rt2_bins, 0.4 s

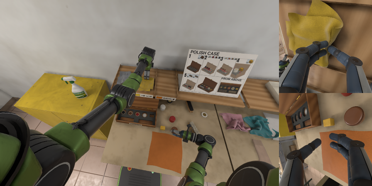R 411 -214 931, 33 58 -74, -6 -77 -63, 19, tips 0 -18 145, 12 17 146, -12 17 146. L 746 44 1157, -24 0 -97, 97 2 -24, 0, tips 0 14 145, 12 -2 146, -12 -3 146. Base. Camera 108 9 1811, 59 9 -80, 14 -99 0

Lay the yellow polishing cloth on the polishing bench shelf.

0 128 128 128 128 128 128 217 128 128 128 128 128 128 128 128 128 130 128 130 128 128 128 216 128 140 131 128 109 131 128 110 131 128 128 128
